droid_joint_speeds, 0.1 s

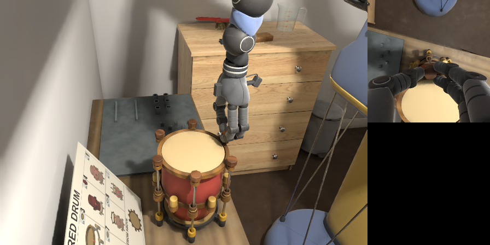R joints 113 17 -112 118 -66 12 91, 616 36 271, 0 1 -100, -15 99 1, 16, tips 0 -19 175, 15 18 177, -15 20 178. Torso joints 742. Base. Camera 889 672 782, -19 -79 -58, -98 21 3

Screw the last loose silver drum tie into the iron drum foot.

[-0.12, 0.02, 0.13, 0.00, -0.16, -0.06, 1.75, 0.99, 0.000, 0.000, 0.000, 0.000, 0.000, 0.000, 0.000, 0.000, 0.000, 0.007, 0.000, 0.000, 0.00]
